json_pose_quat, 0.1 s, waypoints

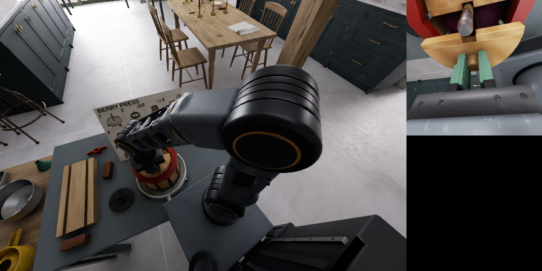R 284 156 1005, 0 -1 -100, -16 -99 1, 17. Base. Camera 1 128 1522, 48 -31 -82, -55 -84 0
{"arm": {"position": [0.284, 0.156, 1.005], "rotation": [0.003, 0.997, -0.082, -0.001], "gripper": 0.017}, "base": [0.000, 0.000, 0.000]}

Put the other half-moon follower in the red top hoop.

{"arm": {"position": [0.283, 0.156, 0.991], "rotation": [0.002, 0.996, -0.084, 0.001], "gripper": 0.000}}
